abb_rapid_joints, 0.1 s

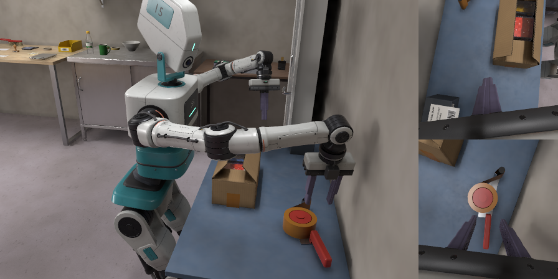R joints 100 31 -93 43 -73 97 -87, 607 -280 170, -4 22 -98, 98 20 1, 56. L joints 93 69 -69 112 -70 95 -27, 410 260 215, 9 -33 -94, -96 -27 0, 0. Torso joints 325. Base. Camera 454 -1220 773, -18 89 -42, 98 20 1
T_ROB_R: MoveAbsJ [100.2,30.6,-92.5,43.1,-73.0,97.5,-87.4], vmax, fine, tool0;
T_ROB_R: g_MoveTo 55.8;
T_ROB_L: MoveAbsJ [93.2,69.4,-69.0,111.8,-69.6,94.5,-27.5], vmax, fine, tool0;
T_ROB_L: g_MoveTo 0.0;
Set_torso [325.4];
Set_base [0.0,0.0,0.0];

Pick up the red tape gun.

T_ROB_R: MoveAbsJ [97.5,29.8,-93.8,41.8,-75.5,94.9,-91.4], vmax, fine, tool0;
T_ROB_L: MoveAbsJ [93.2,69.5,-69.0,111.8,-69.5,94.5,-27.6], vmax, fine, tool0;
T_ROB_L: g_MoveTo 0.4;
